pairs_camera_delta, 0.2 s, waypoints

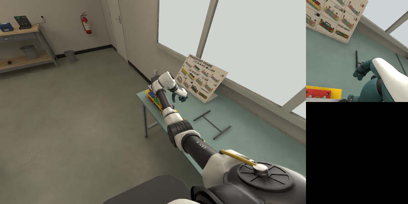R 177 -11 808, 0 71 71, 99 -12 12, 42, tips 14 18 124, 24 76 126, 7 75 125, -10 40 66, -22 39 59. Base. Head -22 45. Camera 1558, 0 -70 -71

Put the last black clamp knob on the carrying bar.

position x=+32 y=-2 z=+15 rotation rx=-0.1 ry=-7.4 rz=-7.4 grip=+1 thumb thumb_x=+0 thumb_y=+0 thumb_z=+1 index index_x=+0 index_y=+0 index_z=+0 middle middle_x=+0 middle_y=+0 middle_z=+0 ring ring_x=+0 ring_y=+0 ring_z=+0 little little_x=+0 little_y=+0 little_z=+0 | base forward=+0 left=+0 turn_left=+0.0
